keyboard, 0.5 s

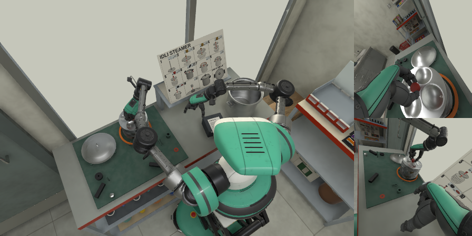R 92 1038 692, -7 97 -25, -96 0 28, 60, tips 16 -4 125, 15 98 126, 6 43 74, -10 40 66, -22 39 60. L -254 1076 704, -1 100 0, 69 1 72, 19, tips 15 -31 123, 23 -66 124, 4 -65 124, -10 -40 60, -21 -39 55. Base. Camera 1252, 0 84 54, 100 0 0

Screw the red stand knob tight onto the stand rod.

R> x1 L> a2 f6 s1 e40 x15 thumb -3 11 8 index 0 -6 2 middle 0 -7 4 ring 0 -1 -2 little -1 -1 -3
